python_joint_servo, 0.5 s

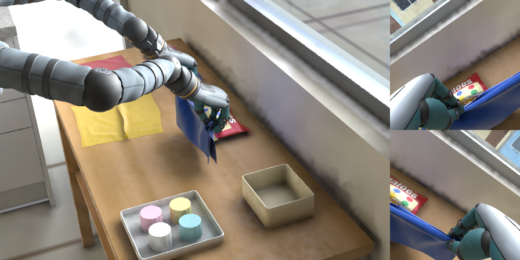R joints 77 38 -97 84 47 -47 66, 575 -136 135, 3 10 -99, 100 0 4, 0, tips 16 39 125, 22 50 126, 5 48 125, -13 47 122, -28 49 109. L joints 83 23 -107 79 47 -49 81, 575 42 135, 3 -12 -99, -100 -1 -3, 0, tips 12 -45 123, 22 -46 124, 3 -49 125, -12 -47 122, -28 -49 110. Torso joints 809. Camera 111 -1394 940, 27 81 -52, 93 -35 -6
right.servo_j([1.346, 0.670, -1.687, 1.465, 0.827, -0.827, 1.160])
right.gripper.move(0.000)
right.move_thumb(0.016, 0.039, 0.125)
right.move_index(0.022, 0.050, 0.126)
right.move_middle(0.005, 0.048, 0.125)
right.move_ring(-0.013, 0.047, 0.122)
right.move_little(-0.028, 0.049, 0.109)
left.servo_j([1.451, 0.398, -1.859, 1.379, 0.828, -0.857, 1.418])
left.gripper.move(0.000)
left.move_thumb(0.012, -0.045, 0.123)
left.move_index(0.022, -0.046, 0.124)
left.move_middle(0.003, -0.049, 0.125)
left.move_ring(-0.012, -0.047, 0.122)
left.move_little(-0.028, -0.049, 0.110)
torso.move(0.809)

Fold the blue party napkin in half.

right.servo_j([1.204, 0.772, -1.666, 1.675, 0.423, -0.836, 1.441])
right.move_thumb(0.019, 0.070, 0.109)
right.move_index(0.019, 0.032, 0.118)
right.move_middle(0.005, 0.040, 0.121)
right.move_ring(-0.013, 0.048, 0.122)
right.move_little(-0.028, 0.050, 0.109)
left.servo_j([1.363, 0.469, -1.897, 1.597, 0.429, -0.941, 1.729])
left.move_thumb(0.018, -0.070, 0.110)
left.move_index(0.018, -0.030, 0.117)
left.move_middle(0.004, -0.041, 0.121)
left.move_little(-0.028, -0.050, 0.109)
